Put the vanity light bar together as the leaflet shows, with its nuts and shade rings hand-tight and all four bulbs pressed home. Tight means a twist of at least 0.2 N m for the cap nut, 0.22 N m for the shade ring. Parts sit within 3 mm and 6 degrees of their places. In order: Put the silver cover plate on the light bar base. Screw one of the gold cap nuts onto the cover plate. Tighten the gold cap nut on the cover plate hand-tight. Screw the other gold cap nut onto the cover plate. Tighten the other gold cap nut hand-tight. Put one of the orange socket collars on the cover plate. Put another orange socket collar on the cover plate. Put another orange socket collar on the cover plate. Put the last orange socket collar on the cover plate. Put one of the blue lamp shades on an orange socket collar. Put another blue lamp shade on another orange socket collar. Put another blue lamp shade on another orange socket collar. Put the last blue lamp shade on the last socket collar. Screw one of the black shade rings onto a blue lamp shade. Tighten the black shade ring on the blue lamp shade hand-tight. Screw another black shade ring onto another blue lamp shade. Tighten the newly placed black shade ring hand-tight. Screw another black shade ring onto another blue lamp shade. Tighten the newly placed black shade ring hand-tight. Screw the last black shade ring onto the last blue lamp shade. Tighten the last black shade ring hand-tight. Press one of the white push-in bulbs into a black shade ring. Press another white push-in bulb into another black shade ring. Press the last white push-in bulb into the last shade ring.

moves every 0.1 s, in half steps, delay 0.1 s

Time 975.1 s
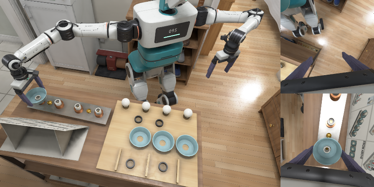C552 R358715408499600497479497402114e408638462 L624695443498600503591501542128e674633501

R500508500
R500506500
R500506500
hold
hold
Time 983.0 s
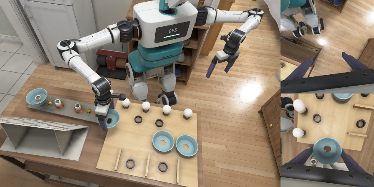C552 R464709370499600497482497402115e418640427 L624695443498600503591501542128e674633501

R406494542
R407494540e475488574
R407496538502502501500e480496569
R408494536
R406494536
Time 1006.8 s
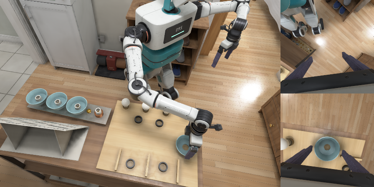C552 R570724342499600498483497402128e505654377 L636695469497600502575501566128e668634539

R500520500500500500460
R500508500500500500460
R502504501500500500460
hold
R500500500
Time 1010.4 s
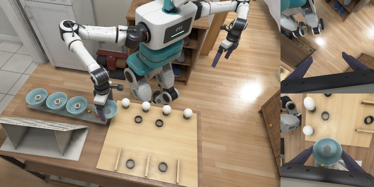C552 R459708385499600497479497402115e421624446 L636695469497600502575501566128e668633539

R433504526
R461510515
R486514505
R498510499
hold
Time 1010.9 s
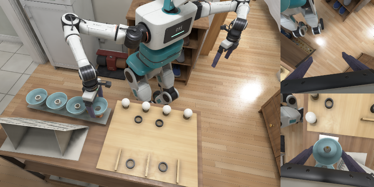C552 R449710388499600498479497402115e421624454 L636695469497600502575501566128e668633539

R500500500
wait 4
R500500500
R498504499
R499506498
R501508498
R500510500
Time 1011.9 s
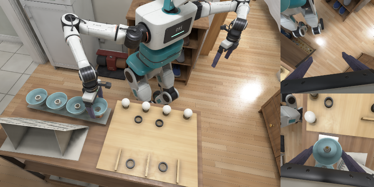C552 R449712388498600498479497402115e421624453 L636695469497600502575501566128e668633539

R500510500
R500510500
R502510501
R502510501
R501510498
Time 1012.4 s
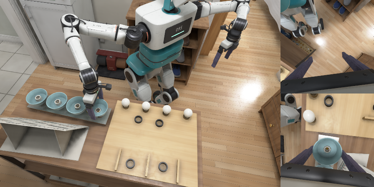C552 R449715388498600498479497402115e420624452 L636695469497600502575501566128e668633539

R501510498
R500510500
R500510500
R500510500
R500500500
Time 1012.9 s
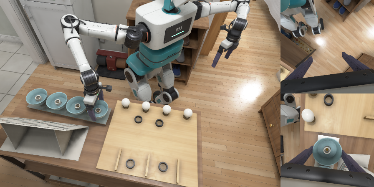C552 R450717388498600497479497402115e420624451 L636695469497600502575501566128e668633539

hold
R498500499
hold
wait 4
R499502502
R499504502
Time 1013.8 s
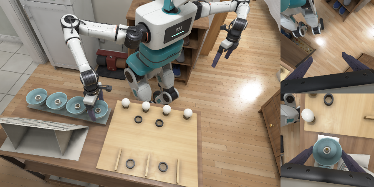C552 R449717388499600498479497402115e420624451 L636695469497600502575501566128e668633539

R500506500
R502506501
R500508500
hold
R500502500
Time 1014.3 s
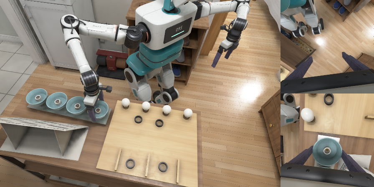C552 R449718388499600498479497402115e420624451 L636695469497600502575501566128e668633539

hold
hold
hold
R500500500500502500514
hold
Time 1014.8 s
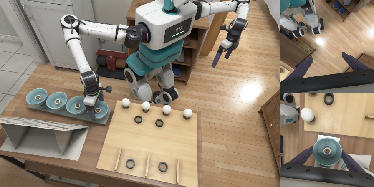C552 R449718388499600497479497402115e420624451 L636695469497600502575501566128e668633539

R500498500500500500500
hold
R500500500
hold
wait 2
R500476500
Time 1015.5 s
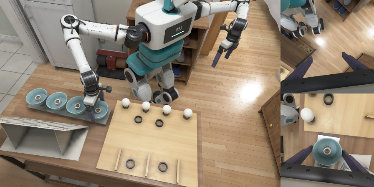C552 R449718388499600497479497402128e420624451 L636695469497600502575501566128e668633539

R504452499
R514444493500498500500
R525448482500494500500
R544470466500492500500e500512452
R558494453500490500500
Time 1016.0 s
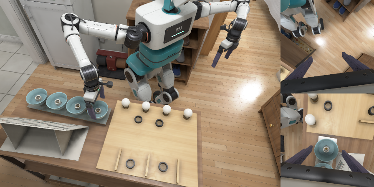C552 R454706385499600497482497402128e421624447 L636694469497600502575501566128e668633539

R569510441500488500500
R574516437500486500483
R579514434500486500500
R579512434500486500468
R577510435498484499500
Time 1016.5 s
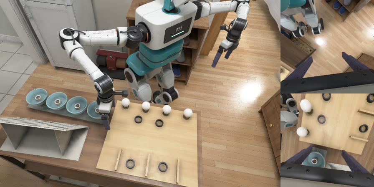C552 R473709368499600498494498400107e427630420 L636695469497600502575501566128e668633539

R577508435498486499484
R576508437498486499500
R578510438498486499485
R578512438498486499500
R581512436498486499495
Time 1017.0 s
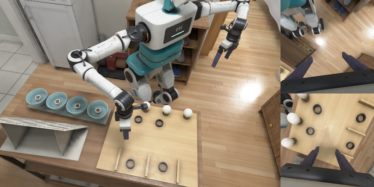C552 R495711350499600498508498400065e442642397 L636695469497600502575501566128e668633539

R581512436498486499500e576530439
R581512436498486499500e583520443
R579512436498484499500e590518447
R579516436498484499500
R577518435498486499500
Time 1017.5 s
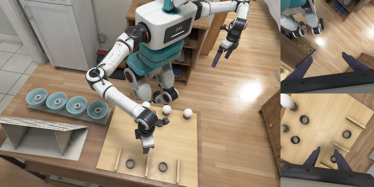C552 R517715333500600498522498402060e467649382 L636695469497600502575501566128e668634539

R574516437498486501500
R569518441496488501500
R559520449496490499500
R536520464496492499500
R518518480
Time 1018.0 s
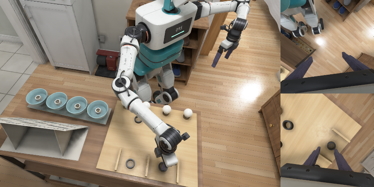C552 R535720318500600499533499406060e494651376 L636695469497600502575501566128e668633539

R505510489
R499504496
hold
hold
hold
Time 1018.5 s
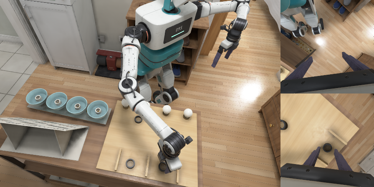C552 R537722316500600497534497406060e495651376 L636695469497600502575501566128e668634539

R499516498
R499534498
R501540498
R502536499
R502526499
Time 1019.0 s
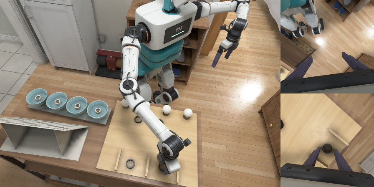C552 R537729316500600497534497406060e496654376 L636695469497600502575501566128e668634539

R501516498500500500460
R498508499500500500460
R500504500500498500460
hold
R500500500500500500460
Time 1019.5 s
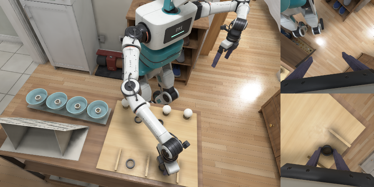C552 R537732315500600497534497406044e498655377 L636695469497600502575501566128e668634539

R500500500500500500490
R500500500500500500490
R500500500500500500490
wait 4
R493482504
R483464510
R456458526
R429462542500498500500
